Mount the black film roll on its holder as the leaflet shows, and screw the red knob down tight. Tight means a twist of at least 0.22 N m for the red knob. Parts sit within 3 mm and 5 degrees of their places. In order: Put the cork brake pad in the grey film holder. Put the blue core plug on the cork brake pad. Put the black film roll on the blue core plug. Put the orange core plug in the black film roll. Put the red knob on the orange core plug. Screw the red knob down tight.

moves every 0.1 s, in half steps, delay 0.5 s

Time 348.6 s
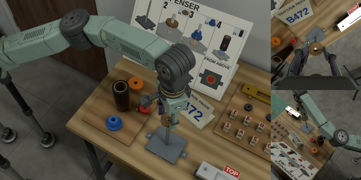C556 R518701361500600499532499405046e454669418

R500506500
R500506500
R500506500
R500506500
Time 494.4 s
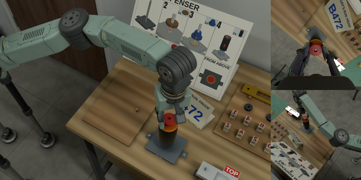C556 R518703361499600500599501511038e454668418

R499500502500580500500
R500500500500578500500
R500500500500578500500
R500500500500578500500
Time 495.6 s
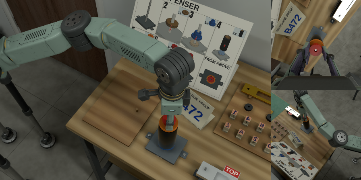C556 R518703361501600501490501401038e455671418

hold
hold
hold
hold
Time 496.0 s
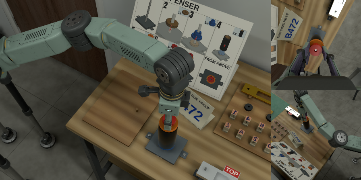C556 R518703361501600501479501402038e455671418

hold
hold
hold
hold
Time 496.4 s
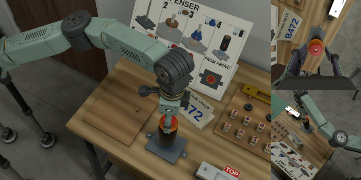C556 R518703361501600501479501402058e455671418

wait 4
R500500500500500500460
R500500500500500500460
R500500500500500500460
R500500500500500500460
R500500500500500500460
R500500500500500500490
R500500500500500500490
R500500500500500500490
hold
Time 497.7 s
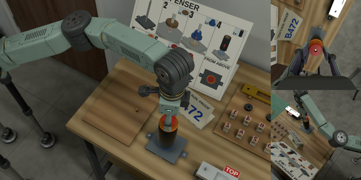C556 R518703361501600501479501402041e455671418

hold
hold
hold
hold
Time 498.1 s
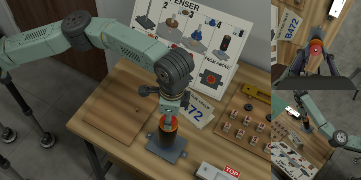C556 R518703361501600501479501402038e455671418

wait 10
R500500500500500500520
hold
hold
hold
hold
hold
hold
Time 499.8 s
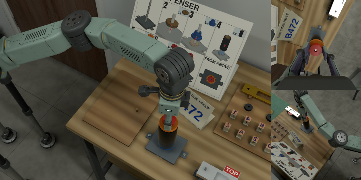C556 R518703361501600501479501402041e455671418

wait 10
R500500500500492500500
R500500500500470500500
R500500500500448500500
R500500500500438500500
R500500500500438500500
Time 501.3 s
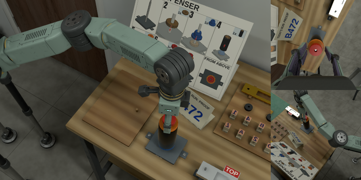C556 R518703361501600501479501402058e455671418

R500500500498440499500
R500500500499440497500
R500500500501440498500
R500500500500438500500
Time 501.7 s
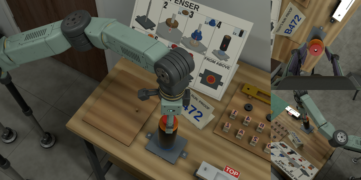C556 R518703361501600501500501400058e455671418

R500500500500438500500
R500500500500438500500
R498500499500440500500
R500500500498440499500
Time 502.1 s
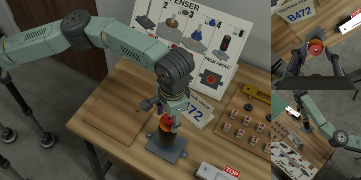C556 R518703361501600501545501411058e454670418

R500500500498440499500
R500500500500438500500
R501500498500438500500
R500500500500440500500
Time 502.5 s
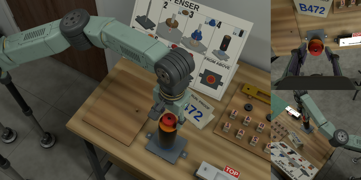C556 R518703361500600502584501445058e454669418

R500500500501440498500
R500500500501438498500
R500500500498440499500
R499500502498440499500
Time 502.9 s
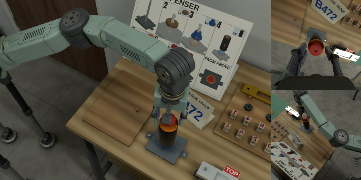C556 R518703361500600501599500483058e454669418

R499500502500440500500
R500500500500440500500
R500500500500438500500
R502500501500438500500
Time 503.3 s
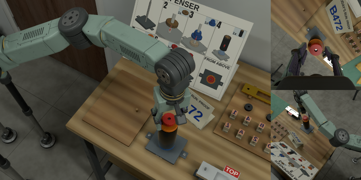C556 R518703361500600502596499529058e453668418

R500500500500440500500
R500500500498440499500
R500500500499448497500
R500498500500470500500
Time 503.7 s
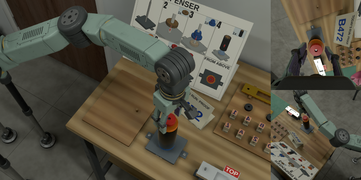C556 R518703361500600501573499569058e453667418

hold
hold
hold
hold
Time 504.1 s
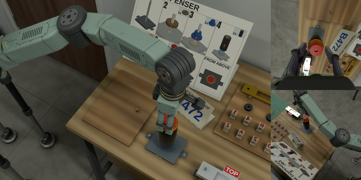C556 R518703361500600500534500594058e453666418

hold
hold
R500502500500500500460
R500500500500500500460
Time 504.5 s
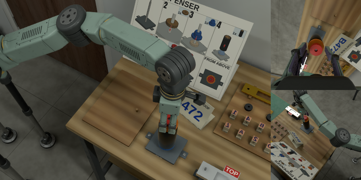C556 R518703361500600500521500598058e453666418

R500500500500500500460
R500500500500500500460
R500500500500500500460
R499500497500500500490
R499500497500500500490
R501500498500500500490
hold
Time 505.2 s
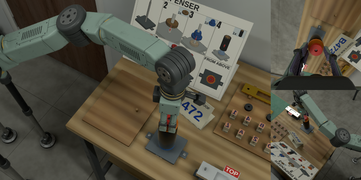C556 R518703361500600500521500598045e453666418

hold
R500500500
hold
hold
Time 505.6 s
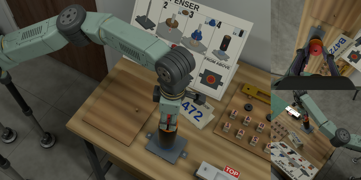C556 R518703361500600501521499598038e453666418

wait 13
R500500500500504500500
R500500500500516500500
R500500500500526500500
R500500500500530500500
R501500498500532500500
R501500498500530500500
R501500498500530500500
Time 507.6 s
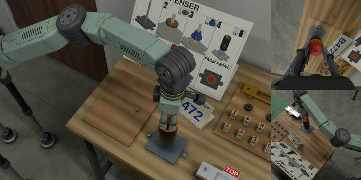C556 R518703361500600501522499597038e453666418

R500500500500530500500
R500500500500530500500
R500500500500530500500
R500500500500522500500
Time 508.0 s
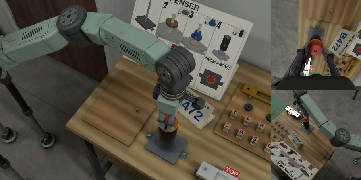C556 R518703361500600501543499590038e453666418

R500500500500516500500
R500500500500494500500
hold
hold
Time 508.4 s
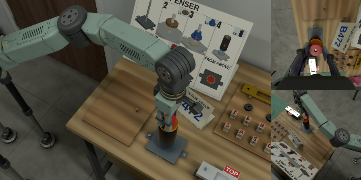C556 R518703361500600501562499579038e453667418

hold
hold
R500500500500500500520
hold
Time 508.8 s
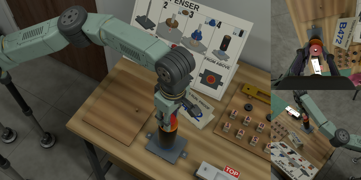C556 R518703361500600501568500574038e453667418

hold
hold
hold
hold
hold
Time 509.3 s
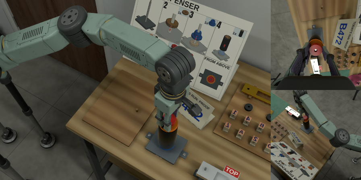C556 R518703361500600501567499575039e453667418

hold
hold
hold
hold
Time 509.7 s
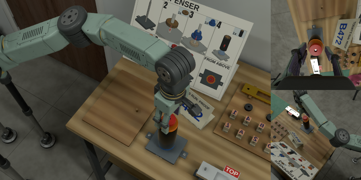C556 R518703361500600501566499575058e453667418

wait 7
R500500500500498500500
hold
R498500499500498500500
hold
hold
hold
hold
R501500498
hold
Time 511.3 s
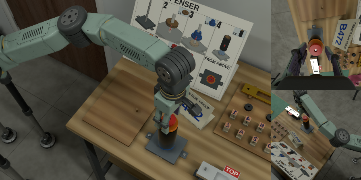C556 R518703361500600501565499576058e453667418

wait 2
R500500500500500500460
R500500500500500500460
R500500500500500500460
R500500500500500500460
R500500500500500500460
R498500499500500500461
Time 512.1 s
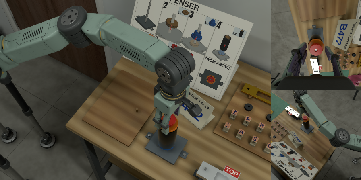C556 R518703361500600501565499576058e453667418

hold
hold
hold
R500500500
